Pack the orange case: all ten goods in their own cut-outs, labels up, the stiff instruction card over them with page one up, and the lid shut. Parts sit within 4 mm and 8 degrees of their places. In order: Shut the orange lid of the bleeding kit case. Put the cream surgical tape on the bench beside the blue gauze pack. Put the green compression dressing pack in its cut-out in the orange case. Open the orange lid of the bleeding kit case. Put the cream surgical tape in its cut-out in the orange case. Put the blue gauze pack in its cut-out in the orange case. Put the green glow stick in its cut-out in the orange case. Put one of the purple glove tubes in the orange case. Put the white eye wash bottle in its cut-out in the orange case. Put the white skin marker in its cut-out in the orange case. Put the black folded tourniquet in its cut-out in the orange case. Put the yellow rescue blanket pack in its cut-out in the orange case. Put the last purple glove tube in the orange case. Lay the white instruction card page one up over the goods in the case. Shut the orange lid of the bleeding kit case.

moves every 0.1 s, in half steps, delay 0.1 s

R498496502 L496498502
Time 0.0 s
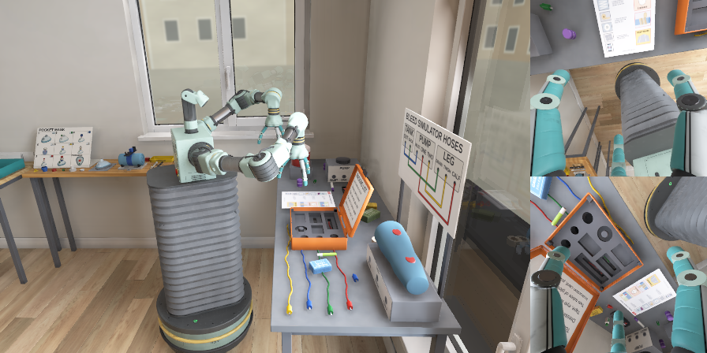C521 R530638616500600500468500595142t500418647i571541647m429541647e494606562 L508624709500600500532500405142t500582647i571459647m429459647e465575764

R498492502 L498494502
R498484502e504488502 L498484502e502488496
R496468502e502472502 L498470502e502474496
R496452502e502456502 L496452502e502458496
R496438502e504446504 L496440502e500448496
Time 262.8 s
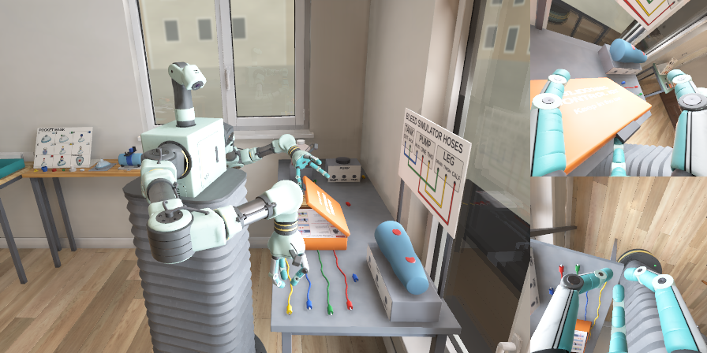C521 R509646447500600500404500528021t500482647i516509647m484510647e448590411 L548642618549542423502412453142t500582646i571459647m428459646e453637675

L450556480508520485500
L454556483510518485500m501501501
L457556485508516487500e470522483
L461554486508516487500
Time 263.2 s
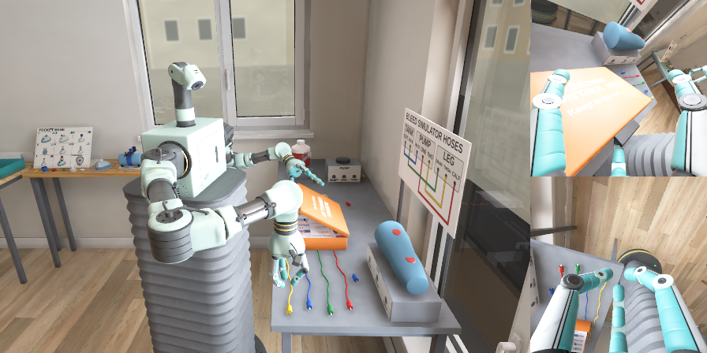C521 R509646447500600500404500528021t500482647i516509647m484510647e448590411 L541650615545542421491414449142t500582646i571459647m428459646e446640672

L467552488505516489500
L471552489505514491500m502502501
L477548493505512491500
L479546494505510492500
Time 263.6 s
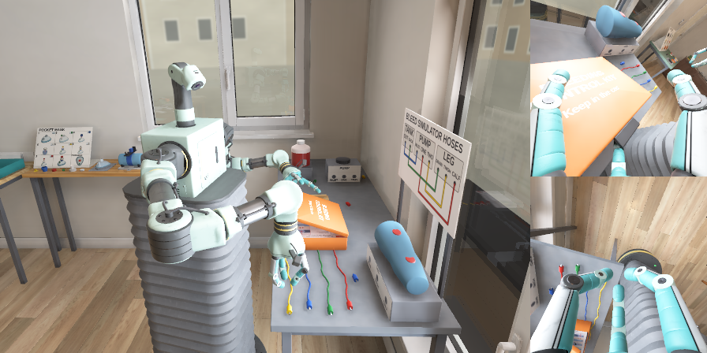C521 R509646447500600500404500528021t500482647i516509647m484510647e448590411 L535660613540542418480417448142t500582646i571459647m429459646e443642670

L482544496505510492500
L484542496503510494500
L488540497503508494500
L490536497502508496500m502501501
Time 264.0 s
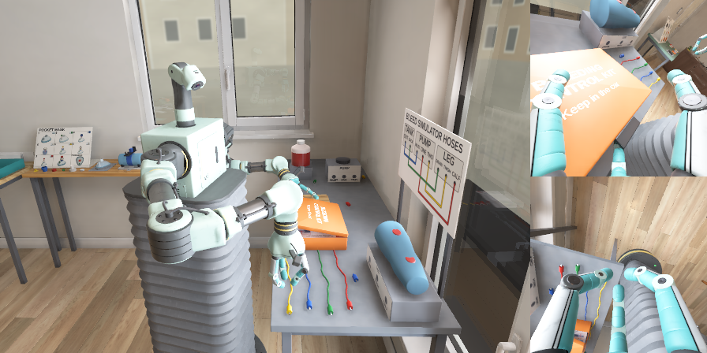C521 R509646447500600500404500528021t500482647i516509647m484510647e448590411 L533668612537542417475419447142t500582646i571459647m429459647e441644669

L492532497502506496500
L494528499502506496500
L494524499500504496500
L496520500500504496500m501500501
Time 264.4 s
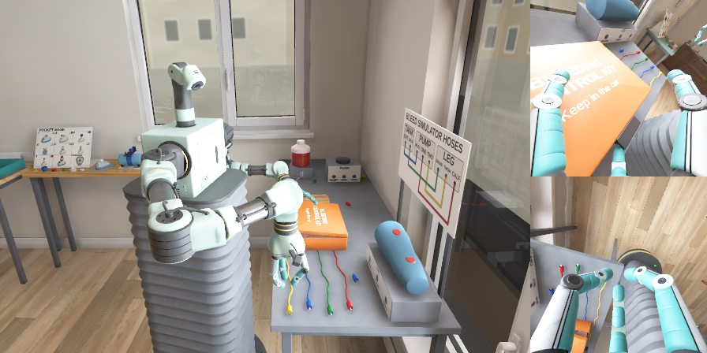C521 R509646447500600500404500528021t500482647i516509647m484510647e448590411 L532672612535542416471420447142t500582646i571459647m430460647e442645668

L496516498500504496500
L496514498502504498500
L496510498502502498500
L496508498502502496500
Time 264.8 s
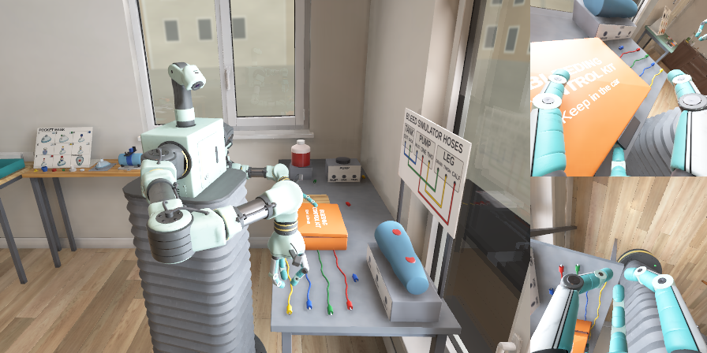C521 R509646447500600500404500528021t500482647i516509647m484510647e448590411 L532675612534542416469421448142t500582646i571459647m429458647e442645668

L496508498
L496510498502502496500m502502500
L498508498500502496500
L498508498500502496500
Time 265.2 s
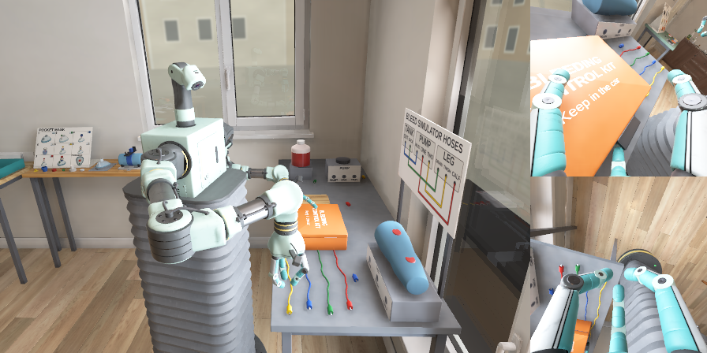C521 R509646447500600500404500528021t500482647i516509647m484510647e448590411 L532677611534542416466422447142t500582646i571459647m430459647e442646667

L496506498500502496500
L494506497502502496500m500501500
L481502504
L465494510m499499500
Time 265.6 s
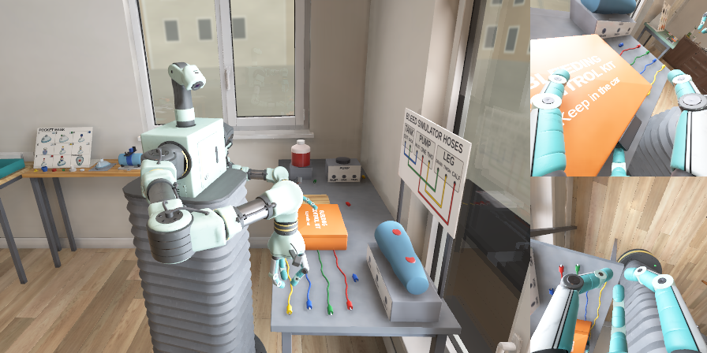C521 R509646446500600500404500528021t500482647i516509647m484510647e448590411 L531679611534542416465423447142t500582646i571459647m430461647e441646667

L443476520e447484506
L431458524
L429436524
L437422523e440466511
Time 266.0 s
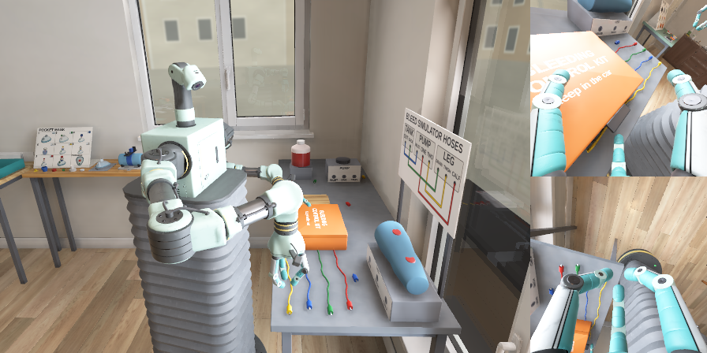C521 R509646447500600500404500528021t500482647i516509647m484510647e448590411 L521673615534542416464423447142t500582646i571459647m429459647e431642668

L450422519e453472509
L460432516e465478506
L475454511
hold
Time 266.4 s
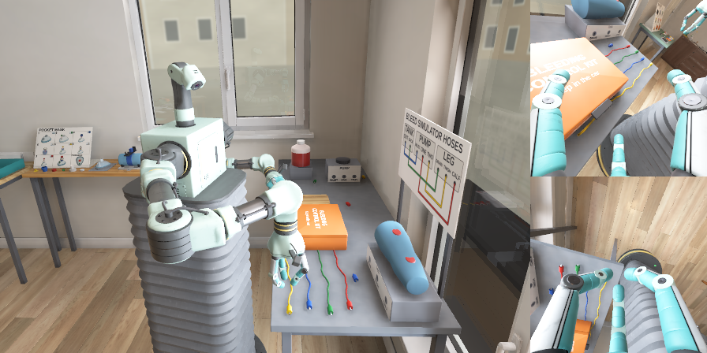C521 R509647446500600500404500528021t500482647i516509647m484510647e448590411 L514662618534543416465423446142t500582646i571459647m429459647e424638669

L494490503
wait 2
L498498500
hold
Rt500497500i503501500m498501500
Rt500488500i510506500m490505500
